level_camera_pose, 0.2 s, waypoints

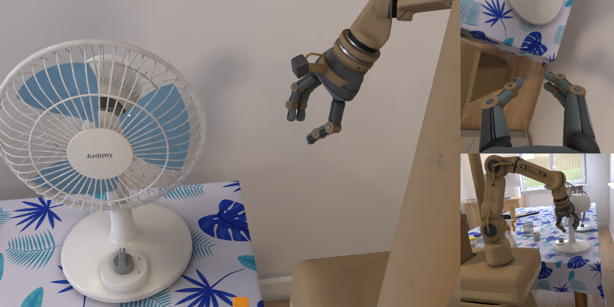R 106 481 685, -44 90 8, -42 -28 86, 30, tips 0 -29 122, 10 16 123, -10 16 123. Camera 692, -1 62 79, 100 1 0
R527620421456590508458472586030t500500500i500500500m500500500

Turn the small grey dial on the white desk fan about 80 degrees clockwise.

R522630422464591518453465581016t500512500i500495500m500495500
